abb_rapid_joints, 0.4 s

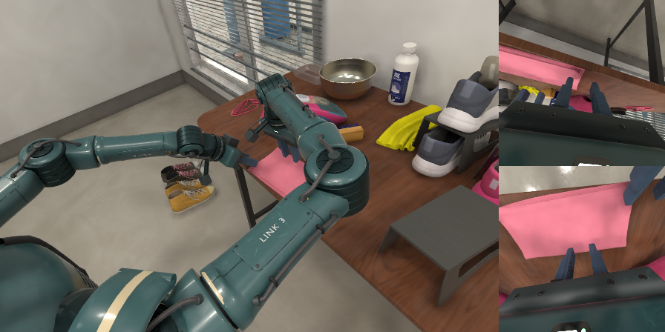R joints 99 42 -98 72 88 -88 66, 585 -317 58, 11 -12 -99, 60 80 -3, 28. L joints 92 -8 -104 59 -104 40 -141, 596 -193 30, 50 -48 -73, 65 76 -5, 33. Torso joints 205. Camera -18 -404 579, 71 25 -66, 19 -97 -16
T_ROB_R: MoveAbsJ [98.7,42.0,-98.4,71.8,87.8,-87.5,65.9], vmax, fine, tool0;
T_ROB_R: g_MoveTo 27.7;
T_ROB_L: MoveAbsJ [92.1,-8.0,-104.1,59.1,-104.5,40.1,-140.7], vmax, fine, tool0;
T_ROB_L: g_MoveTo 32.6;
Set_torso [204.6];

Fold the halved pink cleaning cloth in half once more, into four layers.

T_ROB_R: MoveAbsJ [95.1,24.6,-96.2,44.5,89.4,-88.4,55.4], vmax, fine, tool0;
T_ROB_L: MoveAbsJ [91.8,-7.0,-104.7,61.0,-107.9,37.3,-137.0], vmax, fine, tool0;
T_ROB_L: g_MoveTo 28.0;
